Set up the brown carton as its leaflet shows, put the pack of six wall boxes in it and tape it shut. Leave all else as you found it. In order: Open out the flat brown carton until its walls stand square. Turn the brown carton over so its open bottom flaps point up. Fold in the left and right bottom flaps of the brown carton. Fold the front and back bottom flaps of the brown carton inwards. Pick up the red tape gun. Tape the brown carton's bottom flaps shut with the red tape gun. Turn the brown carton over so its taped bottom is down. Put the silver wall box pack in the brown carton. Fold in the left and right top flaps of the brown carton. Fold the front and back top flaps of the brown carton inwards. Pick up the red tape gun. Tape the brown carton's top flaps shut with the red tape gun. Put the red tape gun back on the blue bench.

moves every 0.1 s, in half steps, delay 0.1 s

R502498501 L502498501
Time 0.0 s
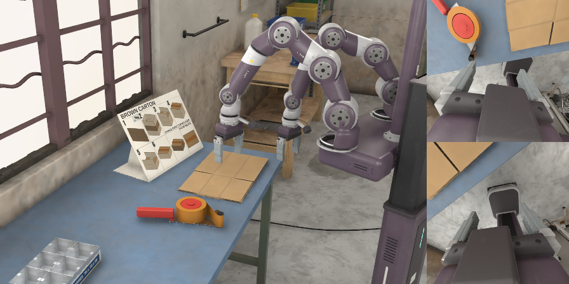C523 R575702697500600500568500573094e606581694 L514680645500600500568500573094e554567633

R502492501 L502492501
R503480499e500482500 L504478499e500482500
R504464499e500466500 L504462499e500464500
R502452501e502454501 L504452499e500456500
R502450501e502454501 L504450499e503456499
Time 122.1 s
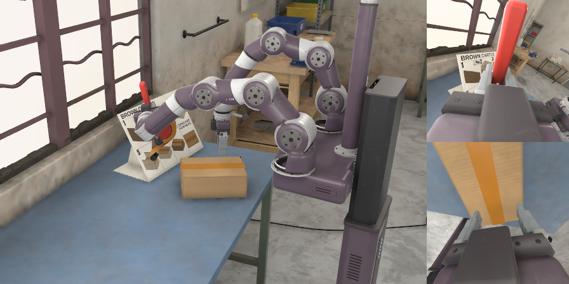C523 R509694690500600500492500600080e553583678 L440649687492501600597477508026e497609606

hold
hold
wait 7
R522476546500494500500 L499510478510474508500
R542452593500490500500 L495526454518446517500
R552444613500492500500 L492534444512434515500
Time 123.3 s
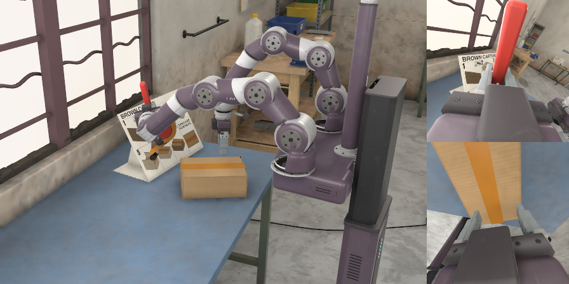C523 R511692694500600500490500600080e555582680 L440650685484497599597480515026e499608606

R551448617 L483534444502432507500
R550456621 L473540438489432496500
R550468621 L468546434477436486500
R557482619 L472552433469444473500
R561490618503502499500 L481556432465454461500
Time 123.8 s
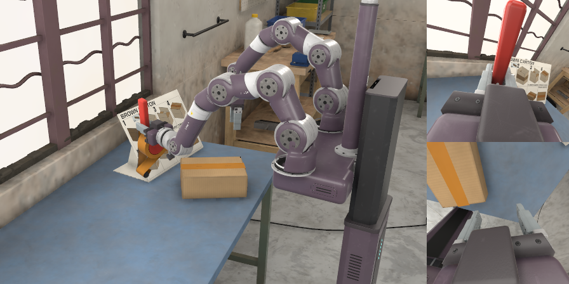C523 R524680726500600499487501599080e566576694 L433661668429500571570489570026e510605608

R556486621503506499500 L494564430464466450500
R546480613503508499500 L509570431467478442500
R527484569 L520572435468486438500
R509494522 L530570438468490438500
L540570438469490437500
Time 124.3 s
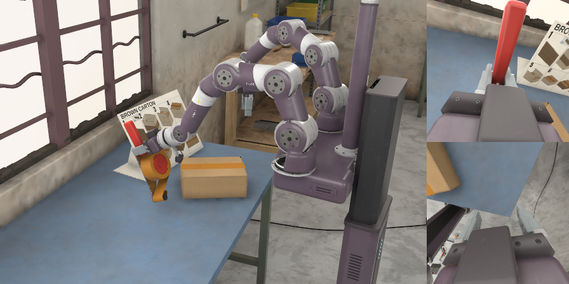C523 R536676754500600499491501600080e572580708 L432678652424550543544491589026e513594606

L552572442471490435500
L561576440472490433500
L566582436471488435500
L569586439478486448500
L569590441485482459500
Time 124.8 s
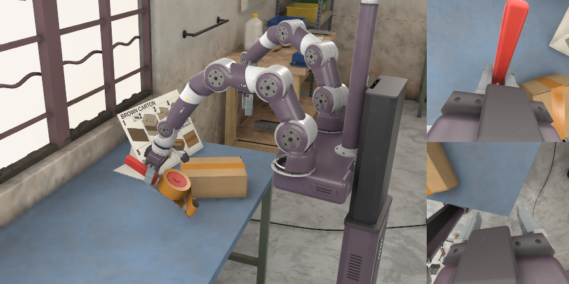C523 R537676755500600500491500600080e571580708 L445699636468593516532495595026e505596606

L564594448489470464500
L551588462491458471500
L531566479495470484500
L511540493
L504526499
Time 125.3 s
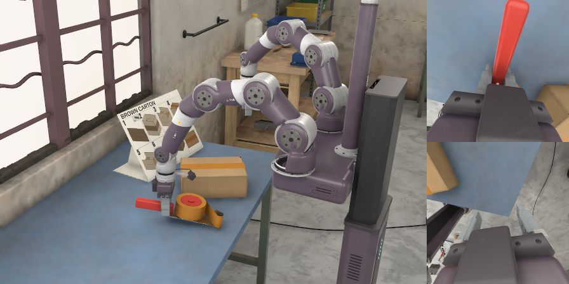C523 R537676755500600500491500600080e572580708 L460726623500600500503500600026e497612607

L502518501501500503500
hold
hold
hold
L500498500
